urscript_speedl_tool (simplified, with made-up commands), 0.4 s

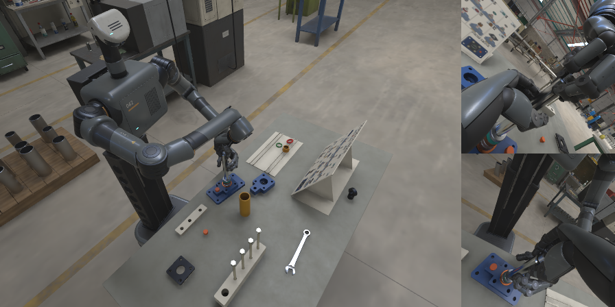R -77 817 816, 0 100 -1, -71 1 71, 17, tips 17 28 123, 25 62 124, 6 62 125, -13 40 61. L -80 878 807, -40 4 -92, -92 -1 40, 28, tips 17 -25 124, 26 -69 125, 6 -69 125, -13 -40 67. Base. Camera 1839, -4 70 71, 100 6 0

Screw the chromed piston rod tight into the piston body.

right: speedl(in_tool([-0.003, 0.004, 0.002, 0.00, 0.01, 1.85]), a=5)
right: rq_move(250)
right: set_thumb([0.002, 0.007, -0.001])
right: set_index([0.000, 0.000, 0.000])
right: set_middle([0.000, -0.003, -0.001])
right: set_ring([0.000, 0.001, -0.008])
left: speedl(in_tool([0.000, 0.000, 0.000, 0.00, 0.00, 0.00]), a=5)
left: rq_move(181)
left: set_thumb([0.000, 0.000, 0.000])
left: set_index([0.000, 0.000, 0.000])
left: set_middle([0.000, 0.000, 0.000])
left: set_ring([0.000, 0.000, 0.000])
set_base([0.000, 0.000, 0.000])
